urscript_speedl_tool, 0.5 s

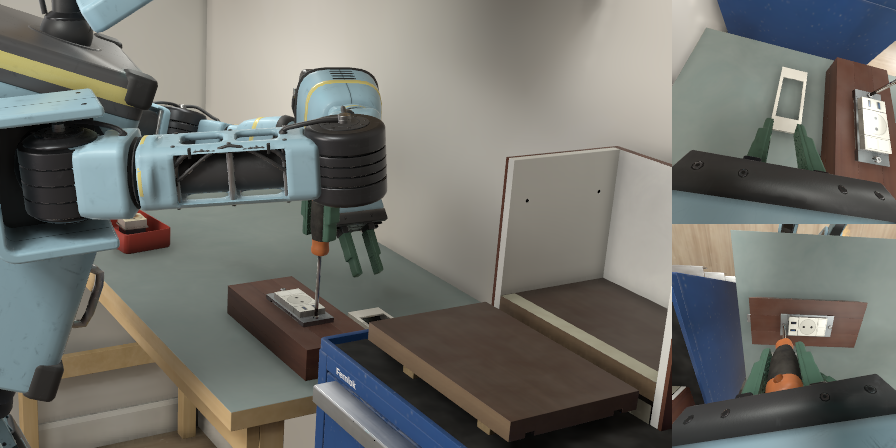R 2 526 1597, 1 100 1, -71 0 71, 33. L 84 642 1762, 31 77 -56, -87 0 -49, 30. Base. Camera 728, 2 31 95, 100 -5 0

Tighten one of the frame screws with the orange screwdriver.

speedl(in_tool([-0.002, 0.007, 0.000, 0.02, -0.01, 2.15]), a=5) # right
rq_move(255) # right
speedl(in_tool([0.000, 0.000, 0.000, 0.00, 0.00, 0.00]), a=5) # left
rq_move(186) # left
set_base([0.000, 0.000, 0.000])
